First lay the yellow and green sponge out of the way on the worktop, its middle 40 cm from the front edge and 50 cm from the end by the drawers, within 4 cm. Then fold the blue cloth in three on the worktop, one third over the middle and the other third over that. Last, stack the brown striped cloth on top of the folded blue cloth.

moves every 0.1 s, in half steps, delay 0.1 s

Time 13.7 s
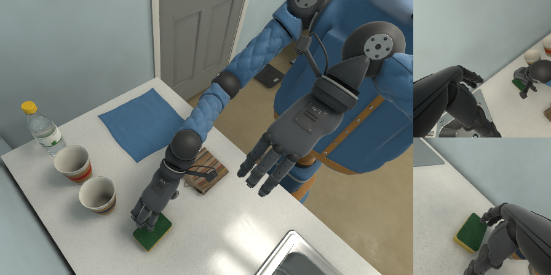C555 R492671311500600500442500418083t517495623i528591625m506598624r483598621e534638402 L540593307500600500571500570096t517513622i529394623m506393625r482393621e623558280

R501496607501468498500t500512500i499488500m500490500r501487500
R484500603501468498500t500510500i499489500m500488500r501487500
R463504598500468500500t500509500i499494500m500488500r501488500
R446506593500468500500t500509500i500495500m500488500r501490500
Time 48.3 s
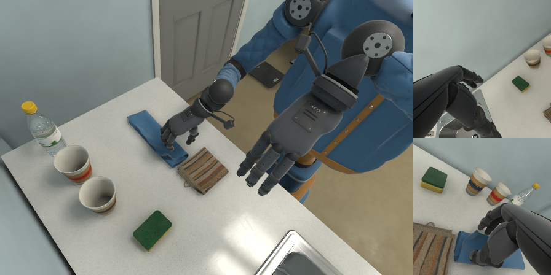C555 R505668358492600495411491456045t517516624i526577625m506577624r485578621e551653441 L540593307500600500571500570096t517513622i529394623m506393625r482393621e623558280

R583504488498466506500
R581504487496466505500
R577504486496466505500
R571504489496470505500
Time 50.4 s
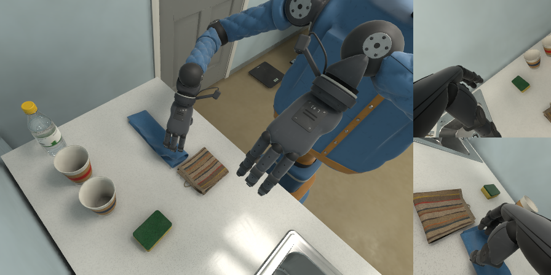C555 R499673366500600504477504403045t517516624i526577625m506577624r485578621e528630460 L540593307500600500571500570096t517513622i529394623m506393625r482393621e623558280

R483532492
R493526482
R497514478
R501508476
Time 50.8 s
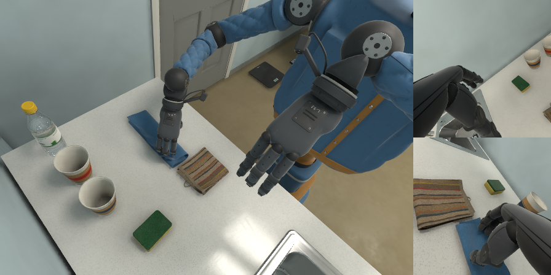C555 R495679364502600505481506402045t517516624i526577625m506577624r485578621e528632455 L540593307500600500571500570096t517513622i529394623m506393625r482393621e623558280

R501508478500500503500
R502508481
R499502484
R503480490
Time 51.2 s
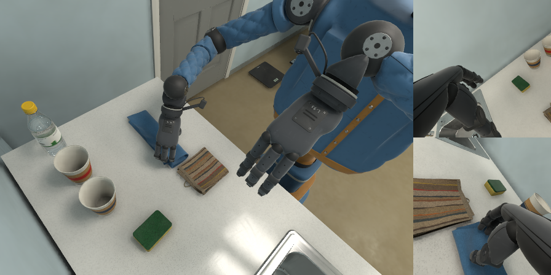C555 R495682359501600505481506402045t517516624i526577625m506577624r485578621e528634450 L540593307500600500571500570096t517513622i529394623m506393625r482393621e623558280

R505456494
R504448495
R504458498
R503474500
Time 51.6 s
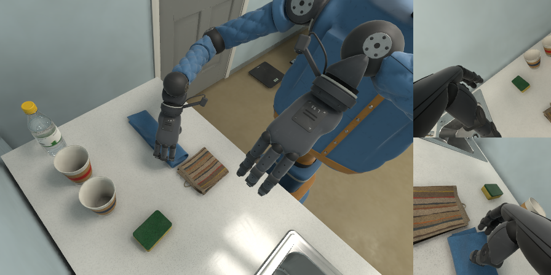C555 R495674358501600505481505402045t517516624i526577625m506577624r485578621e526632450 L540593307500600500571500570096t517513622i529394623m506393625r482393621e623558280

hold
hold
R503498500
R506498499
R522496497497508500500
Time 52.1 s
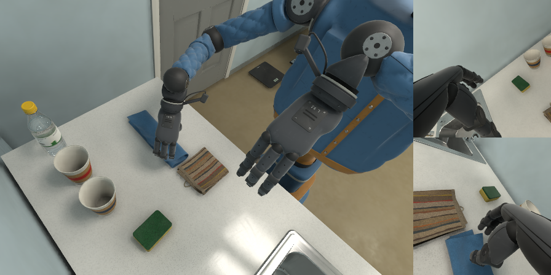C555 R495672358501600505481505402045t517516624i526577625m506577624r485578621e526632450 L540593307500600500571500570096t517513622i529394623m506393625r482393621e623558280

R541496496493516502500
R558496494491522505500
R569496492491526505500
R573494493489528504500
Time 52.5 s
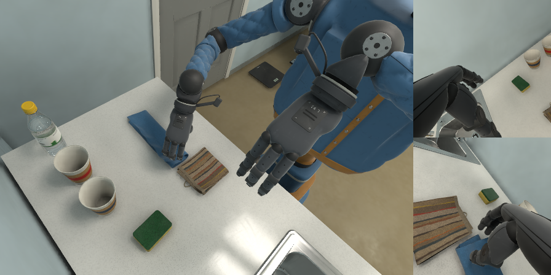C555 R506672356498600499466499406045t517516624i526577625m506577624r485578621e531636454 L540593307500600500571500570096t517513622i529394623m506393625r482393621e623558280

R572494492488528506500
R573496490490528507500
R572496492491528505500
R568494494489526504500
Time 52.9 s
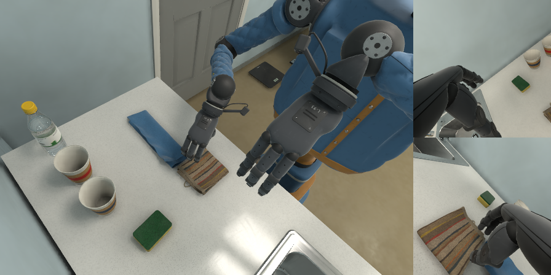C555 R521671355493599492447489416045t517516624i526577625m506577624r485578621e543645455 L540593307500600500571500570096t517513622i529394623m506393625r482393621e623558280

R560494494491524505500
R546496495494518505500
R531498496496512502500
R517498498
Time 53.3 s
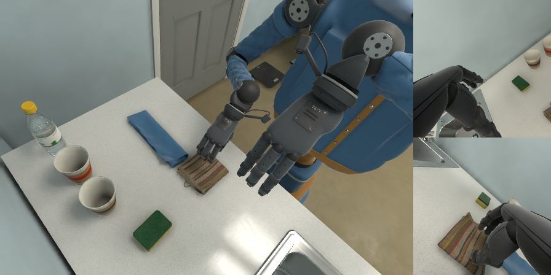C555 R531670353489599487435483426045t517516624i526577625m506577624r485578621e554652452 L540593307500600500571500570096t517513622i529394623m506393625r482393621e623558280

hold
hold
hold
R502518501499500502500
R502536501
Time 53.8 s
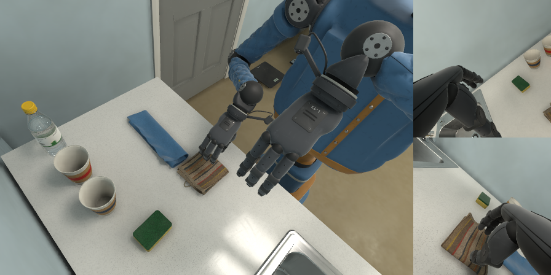C555 R531672353489598487435482426045t517516624i526577625m506577624r485578621e555652453 L540593307500600500571500570096t517513622i529394623m506393625r482393621e623558280

R503540502
R502532501
R502528501
R503528500
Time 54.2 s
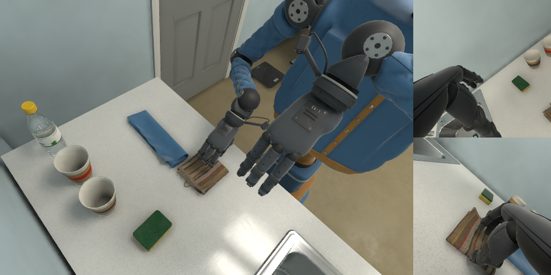C555 R531680353489598487435482426045t517516624i526577625m506577624r485578621e558653455 L540593307500600500571500570096t517513622i529394623m506393625r482393621e623558280

R503526500
R503522502
R503512502
hold
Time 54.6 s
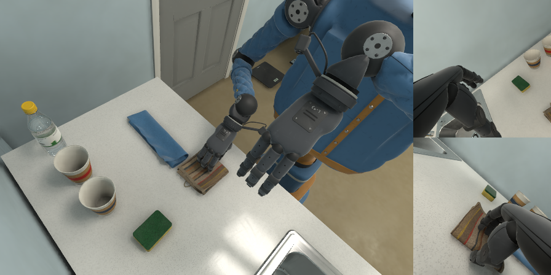C555 R531684353489598486435482426044t516517624i526577625m506577624r485578621e560653456 L541593307500600500571500570096t517513622i529394623m506393625r482393621e623558280

hold
hold
Rt500506500i500495500m500495500r501494500
hold
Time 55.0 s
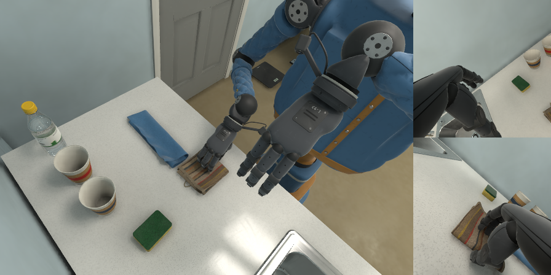C555 R532684353489598487435483426043t516517624i526576625m506576624r485576621e559653456 L540593307500600500571500570096t517513622i529394623m506393625r482393621e623558280

Ri500495500m500495500r501494500
Rt501506500i500495500m500495500r501494500
R500502500i500495500m500495500r501494500
Rt501506500i499495500m500495500r501494500
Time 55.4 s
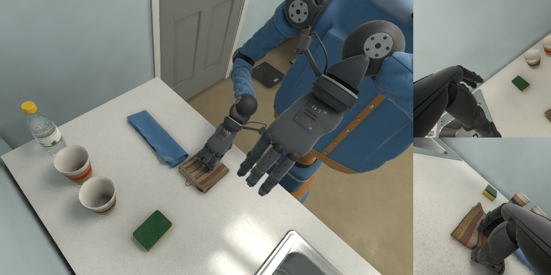C555 R532684353489599487435483426034t516521624i526571625m506571625r485569621e559653456 L540593307500600500571500570096t517513622i529394623m506393625r482393621e623558280

Rt500506500i499494500m500495500r501494499
R502504501t500506500i499494500m500495500r501494499
Rt500506500i499494500m500495500r501494500
R502504501502502501500t500507500i499493500m500495500
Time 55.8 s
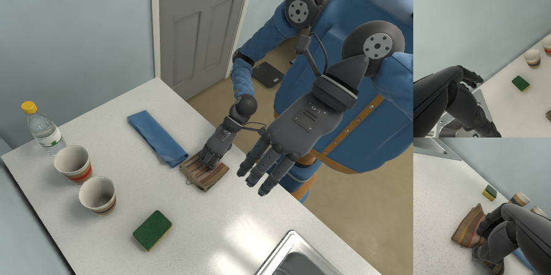C555 R531685353489598486435482426023t516526624i525565625m506565625r486561621e560653456 L540593307500600500571500570096t517513622i529394623m506393625r482393621e623558280

Rt500507500i499493500m500495500r500495500
Rt500508499i499492499m500494499r501494500
Rt501509499i499491499m500494500r501494500
Rt501508499i499491499m500494500r501494500
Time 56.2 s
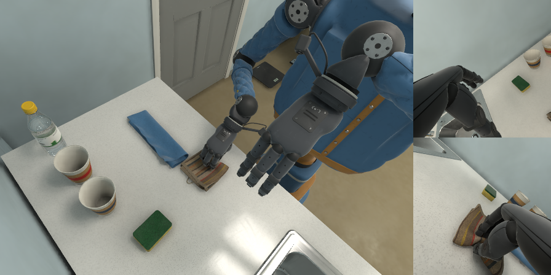C555 R531685353488598487435482426011t516532624i524559626m506560625r487554622e560653455 L540593307500600500571500570096t517513622i529394623m506393625r482393621e623558280

R503506502t501503499i500497498m500494499r501494499
Rt501505499i500496498m500497499
Rt502517495i499488496m500494497
Rt503528490i498481494m500491496
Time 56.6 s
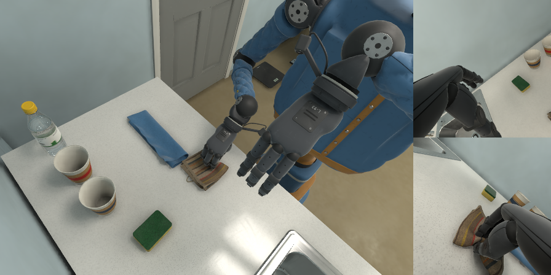C555 R531685353488598486435482426009t516533624i524557626m506558625r487550621e560653455 L540593307500600500571500570096t517513622i529394623m506393625r482393621e623558280

Rt505536484i498477490m500489494
R504506505t505534485m500489495
Ri498478490
hold
Rr500498500
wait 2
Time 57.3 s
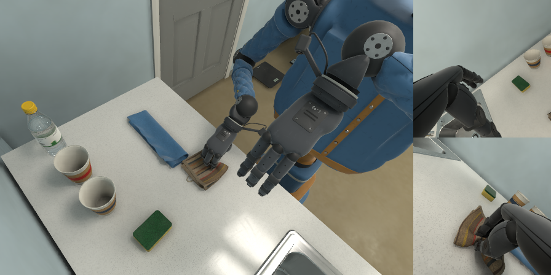C555 R531685353488598486435481426005t515535624i524555626m506558625r487549622e560653455 L540593307500600500571500570096t517513622i529394623m506393625r482393621e623558280

R498476496
R493452492
R488436486t506533485
R485426483m500489495
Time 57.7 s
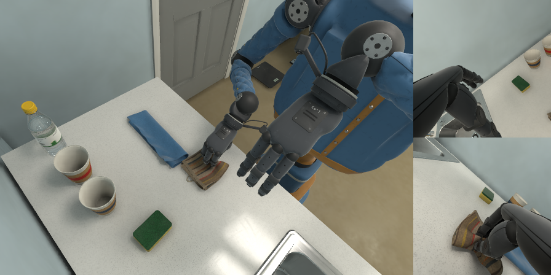C555 R529676351488598487435482426005t515535624i524555626m506558625r487548621e557653451 L540593307500600500571500570096t517513622i529394623m506393625r482393621e623558280

R480412477
R471404472
R455408476500502500500
R440418486
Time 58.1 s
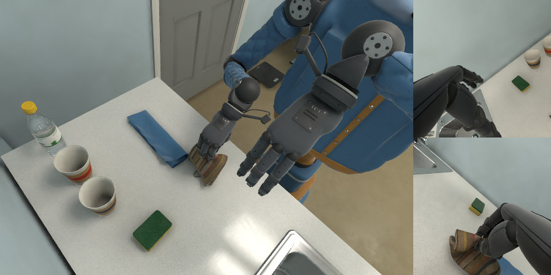C555 R522657346488598487434482427005t515535624i524555626m506558625r487548621e547652439 L540593307500600500571500570096t517513622i529394623m506393625r482393621e623558280

R421444505
R407470522501500498500
R400490534
R399498536500502500500
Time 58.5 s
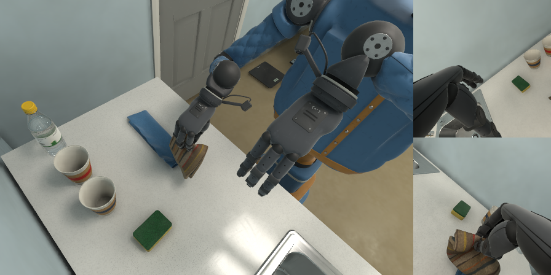C555 R499650350489599488434484427005t515535624i524555626m506557625r487548621e537645439 L540593307500600500571500570096t517513622i529394623m506393625r482393621e623558280

R401500537
R404502540
R415512548
R430522555
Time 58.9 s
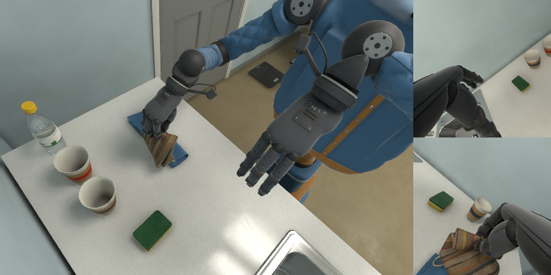C555 R479652360489599488433484427005t515535624i524555626m506557625r487548621e532640446 L540593307500600500571500570096t517513622i529394623m506393625r482393621e623558280

R452522549500502503500
R473518535
R492508517
R501500506
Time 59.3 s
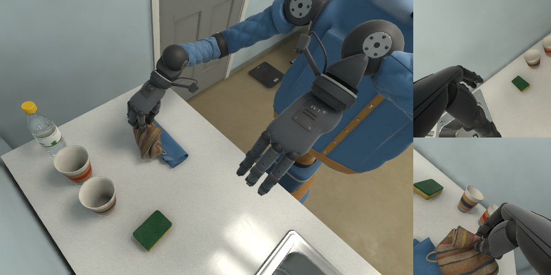C555 R473656366488599488433483428005t515535624i524555626m506557625r487548621e533638452 L540593307500600500571500570096t517513622i529394623m506393625r482393621e623558280

hold
hold
hold
hold
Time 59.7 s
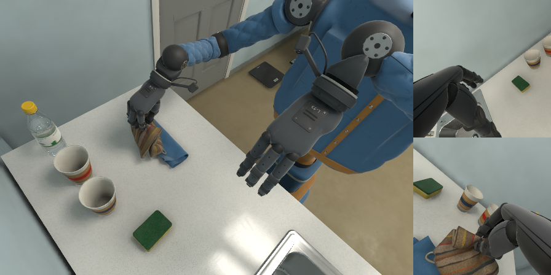C555 R473656366488599488433483428005t515535624i524555626m506557625r487548621e533638452 L540593307500600500571500570096t517513622i529394623m506393625r482393621e623558280

hold
hold
hold
hold
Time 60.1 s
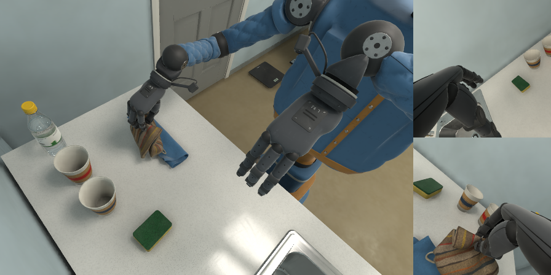C555 R473656366488599488433483428005t515535624i524555626m506557625r487548621e533638452 L540593307500600500571500570096t517513622i529394623m506393625r482393621e623558280

hold
R491484488
R478474476
R474480472
R477494477
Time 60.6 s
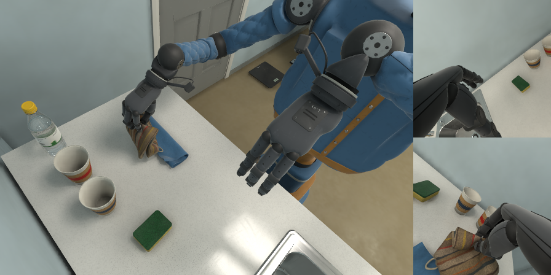C555 R469653362488599488433484428005t515535624i524555626m506557625r487548621e529637447 L540593307500600500571500570096t517513622i529394623m506393625r482393621e623558280

R487498487500500500500
hold
hold
hold
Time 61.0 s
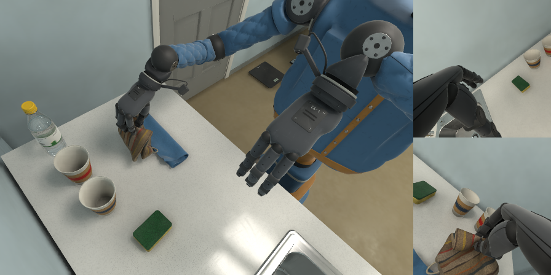C555 R467653360489599488433484428005t515535624i524555626m506557625r487548621e528636445 L540593307500600500571500570096t517513622i529394623m506393625r482393621e623558280

hold
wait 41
R500482497
R495468496
R486466492
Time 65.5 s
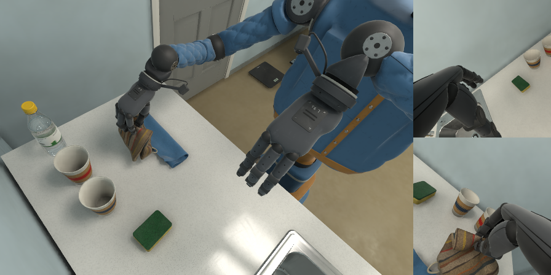C555 R466650360489599488433484428005t515535624i524555626m506557625r487548621e527635444 L540593307500600500571500570096t517513622i529394623m506393625r482393621e623558280

R480474487
R479484484
R483494487
hold
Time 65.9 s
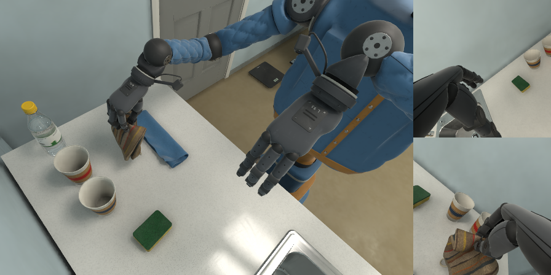C555 R461647357489599488433484428004t515535624i524555626m506557625r487548621e524633439 L540593307500600500571500570096t517513622i529394623m506393625r482393621e623558280

R501496498
hold
hold
hold
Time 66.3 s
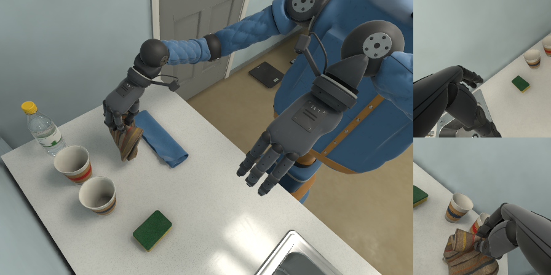C555 R460647357489599488433484428004t515535624i524555626m506557625r487548621e524633439 L540593307500600500571500570096t517513622i529394623m506393625r482393621e623558280

hold
hold
hold
hold
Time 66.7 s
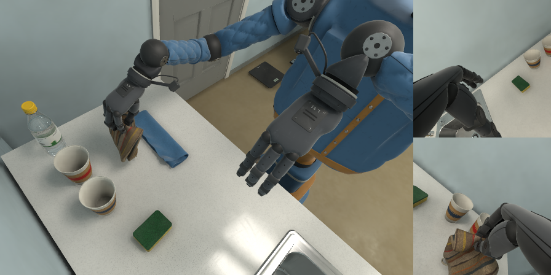C555 R460647357489599488433484428004t515535624i524555626m506557625r487548621e524633439 L540593307500600500571500570096t517513622i529394623m506393625r482393621e623558280

hold
R504518501
R508538503
R519538515
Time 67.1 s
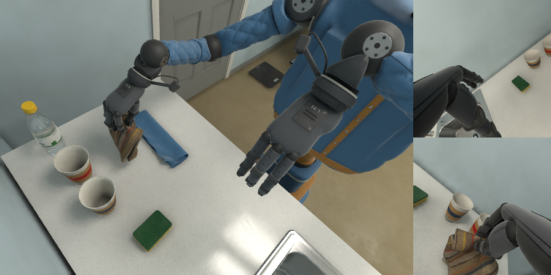C555 R461652357489599488433484428004t515535624i524555626m506557625r487548621e525634440 L540593307500600500571500570096t517513622i529394623m506393625r482393621e623558280

R532528527
R538526532
R538528529
R538528529
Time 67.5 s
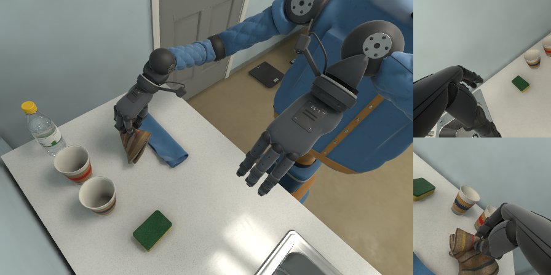C555 R468659363488599488433483428004t515535624i524555626m506557625r487548621e531638448 L540593307500600500571500570096t517513622i529394623m506393625r482393621e623558280

R538526529
R540526530
R541524532
R541524532
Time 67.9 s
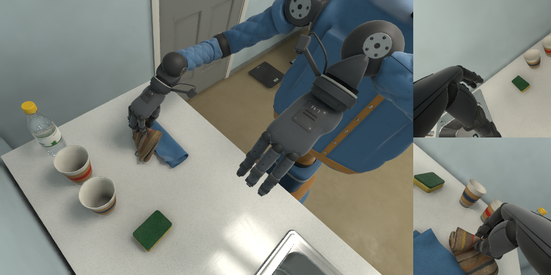C555 R475664369488599488433483428004t515535624i524555626m506557625r487548621e538640457 L540593307500600500571500570096t517513622i529394623m506393625r482393621e623558280

R538522529
R535524527
R531528522
R527530518
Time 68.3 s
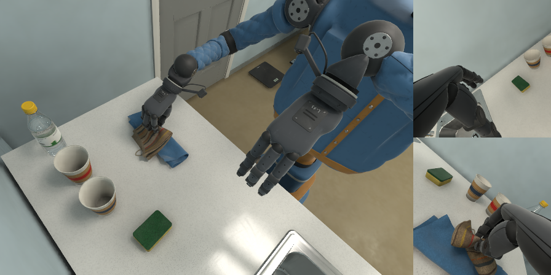C555 R483670375488599488433483428004t515535624i524555626m506557625r487548621e545641465 L540593307500600500571500570096t517513622i529394623m506393625r482393621e623558280

R521532516
R516532512
R511526509
R508514503
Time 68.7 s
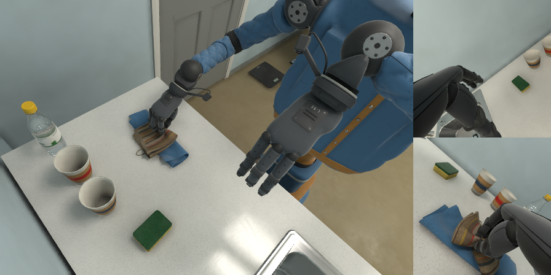C555 R486678379488599488433483428004t515535624i524555626m506557625r487548621e550643467 L540593307500600500571500570096t517513622i529394623m506393625r482393621e623558280

hold
hold
hold
Rt505527489i499484494m500494497r500504501
Rt502499500i501510502m500516502r498524505
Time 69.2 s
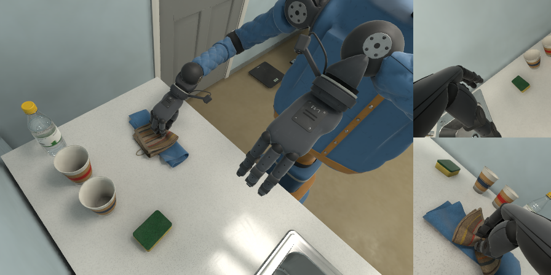C555 R486679379489599488433484428005t515535624i524555626m506558625r487551622e550643467 L540593307500600500571500570096t517513622i529394623m506393625r482393621e623558280

Rt501464501i504540501m500537502r496545503
Rt502452498i504545498m500541500r496546499
Rt501457496i503535496
Rt501479496i502518496m500517497r499514497
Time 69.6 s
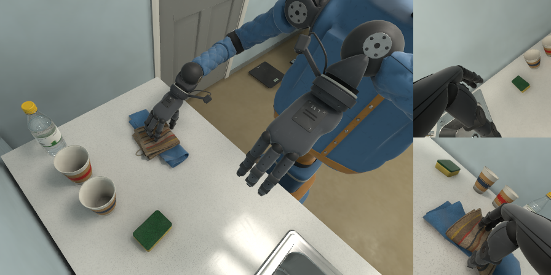C555 R486679379489599488433484428089t517493624i528598626m506598627r483598624e550643467 L540593307500600500571500570096t517513622i529394623m506393625r482393621e623558280

Rr499509497
Rt500499500
hold
Rr500501500
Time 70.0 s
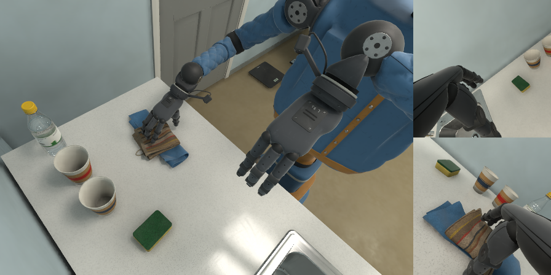C555 R486679379489599488433484428096t517487622i529605624m506607625r482607621e550643467 L540593307500600500571500570096t517513622i529394623m506393625r482393621e623558280

hold
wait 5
R504486501
R504466501
R505450504
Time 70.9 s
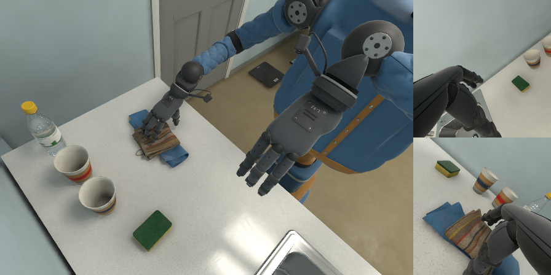C555 R487676379488599488433484428096t517487622i529605624m506607625r482607621e549642468 L540593307500600500571500570096t517513622i529394623m506393625r482393621e623558280

R508444506
R513438510
R517430513
R521422519
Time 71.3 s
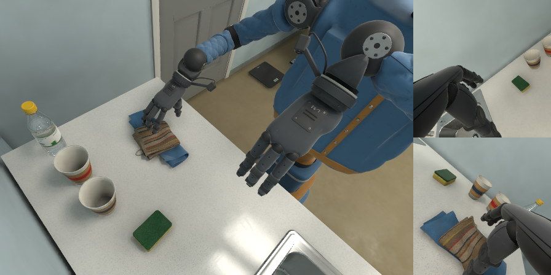C555 R489663381488599488433483428096t517487622i529605624m506607625r482607621e546638471 L540593307500600500571500570096t517513622i529394623m506393625r482393621e623558280

R526418522
R525428520
R521446516
R513466510
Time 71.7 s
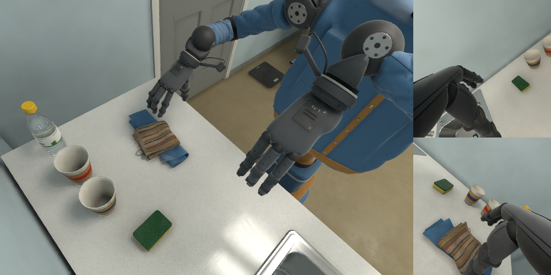C555 R493648385488599488433483428096t517487622i529605624m506607625r482607621e544633475 L540593307500600500571500570096t517513622i529394623m506393625r482393621e623558280

hold
hold
hold
hold
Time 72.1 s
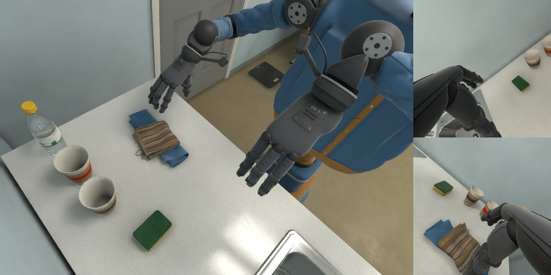C555 R494647386489599488433484428096t517487622i529605624m506607625r482607621e544632475 L540593307500600500571500570096t517513622i529394623m506393625r482393621e623558280

hold
hold
hold
hold
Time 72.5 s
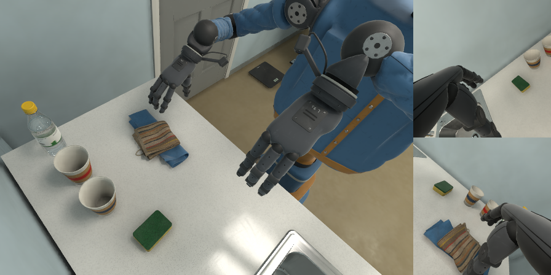C555 R494647386489599488433484428096t517487622i529605624m506607625r482607621e544632475 L540593307500600500571500570096t517513622i529394623m506393625r482393621e623558280

hold
hold
hold
hold
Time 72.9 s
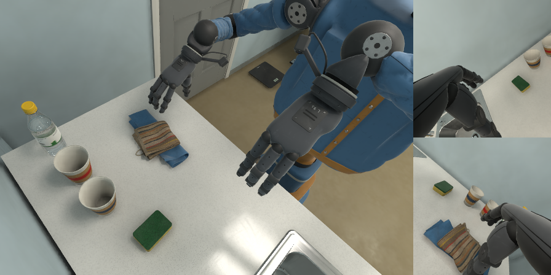C555 R494647386489599488433484428096t517487622i529605624m506607625r482607621e544632475 L540593307500600500571500570096t517513622i529394623m506393625r482393621e623558280

done
